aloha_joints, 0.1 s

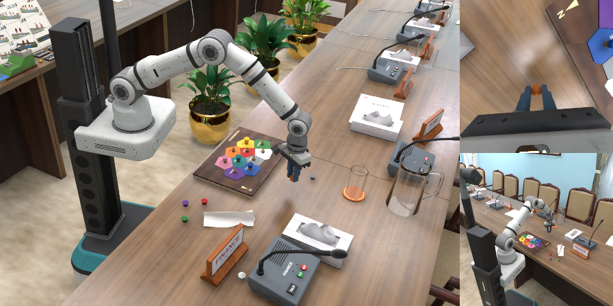R joints 6 53 78 0 48 -53, 703 -67 69, 1 0 -100, -73 69 0, 21. Torso joints 486. Base. Camera 780 -1366 1105, -19 78 -59, 97 26 3
[0.105, 0.922, 1.368, 0.001, 0.845, -0.921, 0.19, 0.486, 0.000, 0.000, 0.000]

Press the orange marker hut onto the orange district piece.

[0.067, 0.794, 1.577, 0.002, 0.770, -0.883, 0.00, 0.486, 0.000, 0.000, 0.000]
